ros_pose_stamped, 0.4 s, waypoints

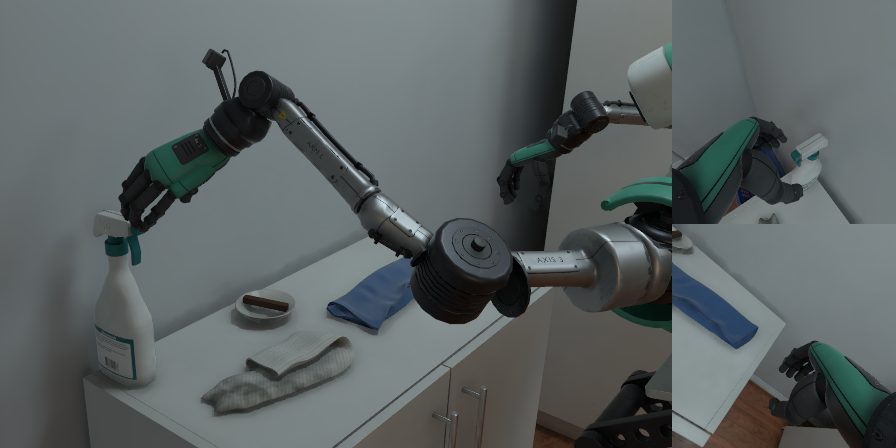R 453 -197 141, 0 1 -100, 100 7 0, 41, tips 15 19 124, 21 75 125, 4 75 125, -12 75 121, -28 77 109. L 643 560 303, 52 -14 -84, -23 -97 1, 66, tips 15 -6 125, 21 -87 126, 4 -87 125, -12 -88 121, -27 -90 109. Camera -179 1214 693, 57 -73 -38, -78 -62 2
right_pose: {position: {x: 0.4530, y: -0.1972, z: 0.1411}, orientation: {x: -0.681, y: -0.732, z: -0.005, w: 0.005}}
right_gripper: {position: 0.0407}
right_thumb: {thumb_x: 0.0152, thumb_y: 0.0190, thumb_z: 0.1240}
right_index: {index_x: 0.0208, index_y: 0.0746, index_z: 0.1254}
right_middle: {middle_x: 0.0041, middle_y: 0.0747, middle_z: 0.1254}
right_ring: {ring_x: -0.0122, ring_y: 0.0750, ring_z: 0.1215}
right_little: {little_x: -0.0277, little_y: 0.0772, little_z: 0.1091}
left_pose: {position: {x: 0.6429, y: 0.5604, z: 0.3032}, orientation: {x: 0.953, y: -0.111, z: 0.280, w: 0.039}}
left_gripper: {position: 0.0662}
left_thumb: {thumb_x: 0.0149, thumb_y: -0.0058, thumb_z: 0.1246}
left_index: {index_x: 0.0211, index_y: -0.0870, index_z: 0.1256}
left_middle: {middle_x: 0.0036, middle_y: -0.0869, middle_z: 0.1253}
left_ring: {ring_x: -0.0121, ring_y: -0.0882, ring_z: 0.1214}
left_little: {little_x: -0.0274, little_y: -0.0895, little_z: 0.1091}

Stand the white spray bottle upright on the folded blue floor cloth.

right_pose: {position: {x: 0.4516, y: -0.2069, z: 0.1453}, orientation: {x: -0.681, y: -0.732, z: -0.005, w: 0.005}}
right_thumb: {thumb_x: 0.0151, thumb_y: 0.0191, thumb_z: 0.1240}
right_index: {index_x: 0.0208, index_y: 0.0745, index_z: 0.1254}
right_middle: {middle_x: 0.0043, middle_y: 0.0747, middle_z: 0.1255}
right_ring: {ring_x: -0.0122, ring_y: 0.0751, ring_z: 0.1214}
right_little: {little_x: -0.0277, little_y: 0.0773, little_z: 0.1091}
left_pose: {position: {x: 0.6951, y: 0.5825, z: 0.2983}, orientation: {x: 0.950, y: -0.063, z: 0.304, w: 0.024}}
left_thumb: {thumb_x: 0.0150, thumb_y: -0.0058, thumb_z: 0.1246}
left_index: {index_x: 0.0210, index_y: -0.0877, index_z: 0.1256}
left_middle: {middle_x: 0.0036, middle_y: -0.0870, middle_z: 0.1253}
left_ring: {ring_x: -0.0121, ring_y: -0.0884, ring_z: 0.1214}
left_little: {little_x: -0.0271, little_y: -0.0892, little_z: 0.1096}
